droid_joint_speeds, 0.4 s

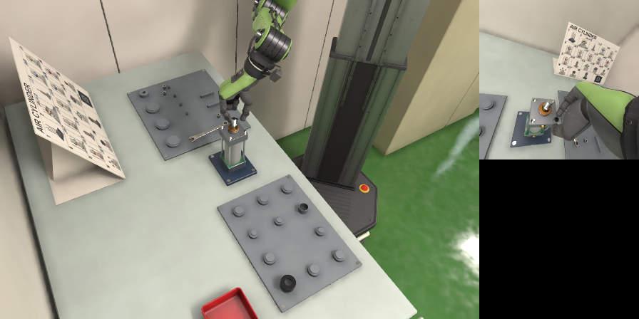R joints -7 29 120 -100 82, 397 -347 159, 9 14 -99, 30 -95 -11, 8, tips 14 31 124, 16 64 125, 7 44 74, -10 40 66. Torso joints 901. Base. Camera 1123 -170 881, -62 -14 -77, -26 97 3

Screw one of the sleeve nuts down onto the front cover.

[-0.10, 0.06, 0.06, 0.26, -0.62, 0.92, 0.000, 0.000, 0.000, 0.000, 0.000, 0.000, 0.000, 0.000, 0.000, 0.000, 0.000, 0.000, 0.000, 0.000, 0.000, -0.002]
